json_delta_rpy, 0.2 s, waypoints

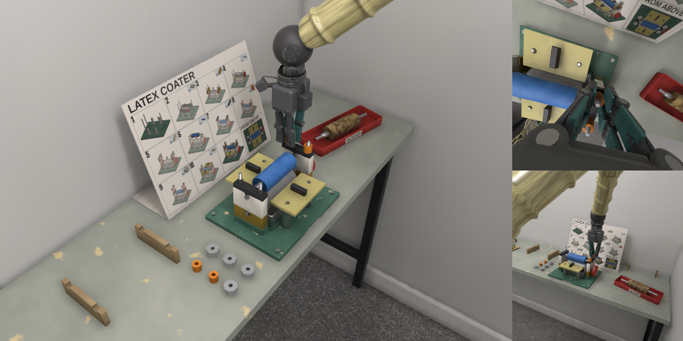R 696 -482 155, 0 -1 -100, -27 -96 1, 15. Base. Camera 432 397 792, 29 -72 -63, -93 -37 0

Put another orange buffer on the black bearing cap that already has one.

{"arm": {"position": {"x": 0.3, "y": -0.4, "z": -3.1}, "rotation": {"roll": 0.1, "pitch": -0.1, "yaw": 0.0}, "grip": 0.00}}
